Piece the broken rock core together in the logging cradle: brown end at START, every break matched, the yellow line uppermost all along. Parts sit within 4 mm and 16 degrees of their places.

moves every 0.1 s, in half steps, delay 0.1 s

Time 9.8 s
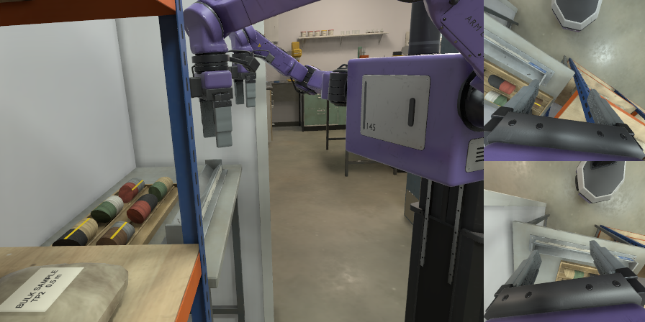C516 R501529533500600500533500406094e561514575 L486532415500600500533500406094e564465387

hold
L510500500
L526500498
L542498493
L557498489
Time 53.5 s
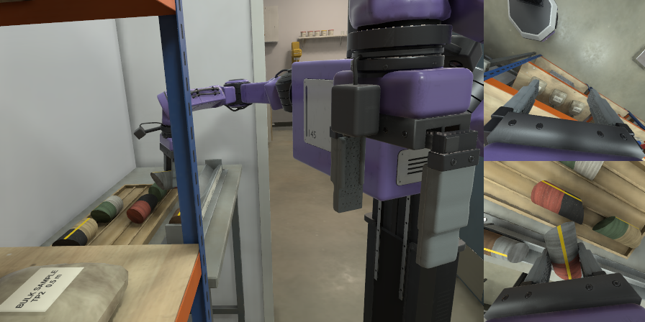C516 R449574476488599501445492583051e495520550 L529532316500600500533500406094e602518305

R539496478506450501500
R537496482506452501500
R534496485506452498500
R530498487506452498500
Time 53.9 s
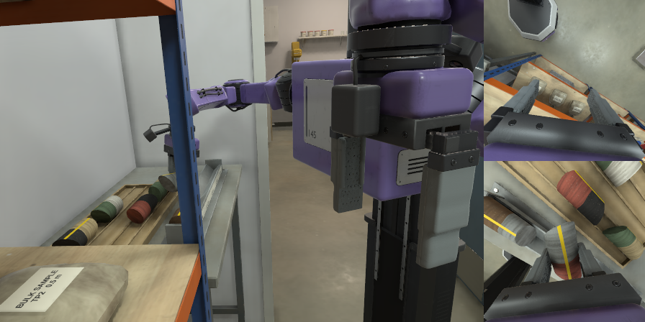C516 R455573473487599501425490565051e495520549 L529532316500600500533500406094e602518305

R529498488506450498500
R527500489506450501500
R524500489506452501500
R520504490506452501500
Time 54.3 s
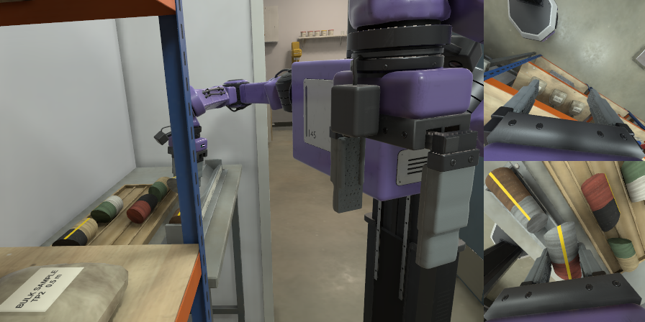C516 R459574471488599501411489544051e494520549 L529532316500600500533500406094e602518305

R514506489504452499500
R510510490504452499500e496514495
R507514490504454499500e495518494
R504524489504466499500e492518493
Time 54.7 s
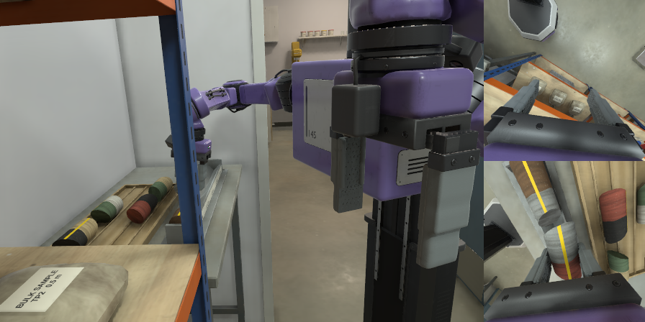C516 R461575469488599500403488519051e494521549 L529532316500600500533500406094e602519305

R503532488503478500500
R500534487
R502532489
R501522492
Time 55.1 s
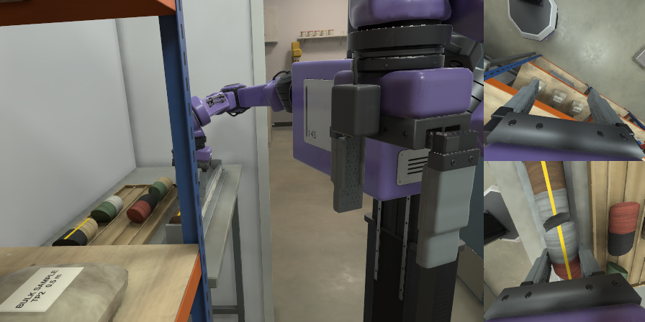C516 R461580467488599501401488506051e492524547 L529532316500600500533500406094e602518305

R502514496
hold
R502502499
hold
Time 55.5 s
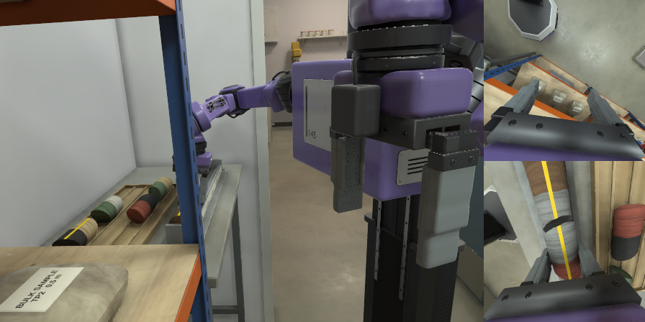C516 R461583467488599500401488506051e492525547 L529532316500600500533500406094e602518305

hold
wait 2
R500500497
R500504493
R500508493
